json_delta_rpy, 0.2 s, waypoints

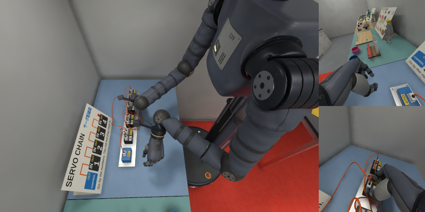R 502 -124 797, 41 -3 -91, -4 -100 1, 5, tips 16 32 124, 16 59 126, 6 45 63, -10 44 55, -22 42 51. L 395 230 859, 40 6 -91, 14 -99 -1, 10, tips 15 -29 124, 15 -64 125, 6 -44 74, -10 -40 66, -21 -39 60. Base. Camera 349 437 1560, -3 -59 -81, -100 3 2

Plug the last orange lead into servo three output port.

{"right": {"position": {"x": -0.3, "y": -0.3, "z": -8.2}, "rotation": {"roll": 0.0, "pitch": 0.0, "yaw": 0.1}, "grip": 0.00, "thumb": {"thumb_x": 4.8, "thumb_y": 30.5, "thumb_z": -13.4}, "index": {"index_x": 6.1, "index_y": -30.0, "index_z": -14.9}, "middle": {"middle_x": 0.0, "middle_y": 0.0, "middle_z": 0.1}, "ring": {"ring_x": -0.2, "ring_y": -0.7, "ring_z": 0.5}, "little": {"little_x": 0.6, "little_y": -0.5, "little_z": 0.4}}, "left": {"position": {"x": 0.9, "y": -0.5, "z": -0.3}, "rotation": {"roll": -0.2, "pitch": 0.2, "yaw": -0.2}, "thumb": {"thumb_x": -0.3, "thumb_y": -0.1, "thumb_z": 0.0}, "index": {"index_x": -0.1, "index_y": 0.4, "index_z": -0.1}, "middle": {"middle_x": -0.1, "middle_y": 0.5, "middle_z": -0.4}, "ring": {"ring_x": 0.0, "ring_y": 0.0, "ring_z": -0.3}, "little": {"little_x": -0.2, "little_y": -0.4, "little_z": -0.4}}}
